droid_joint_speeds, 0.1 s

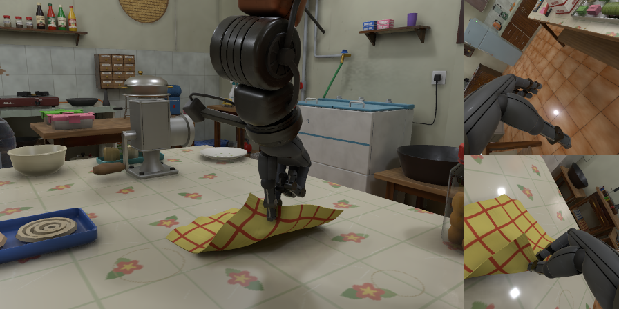R joints 65 23 5 127 107 -45 -14, 122 -512 57, 11 1 -99, -94 -33 -11, 0, tips 13 31 106, 15 42 105, 5 38 52, -8 36 47. L joints -43 51 -35 81 -11 26 28, 614 -6 243, 0 0 -100, -100 0 0, 81, tips 13 10 103, 18 -89 104, 3 -89 105, -11 -90 102. Torso joints 107. Camera 437 -160 232, -56 -80 -21, -82 57 1

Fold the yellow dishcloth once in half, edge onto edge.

[-0.33, 0.12, -0.04, 0.14, -0.42, -0.44, 0.24, 1.00, 0.000, 0.000, 0.000, 0.000, 0.000, 0.000, 0.000, 0.000, 0.000, 0.000, 0.000, 0.000, 0.00, -0.01, 0.00, 0.01, 0.00, -0.01, 0.00, 0.00, 0.000, 0.000, 0.000, 0.000, 0.000, 0.000, 0.000, 0.000, 0.000, 0.000, 0.000, 0.000, 0.000]
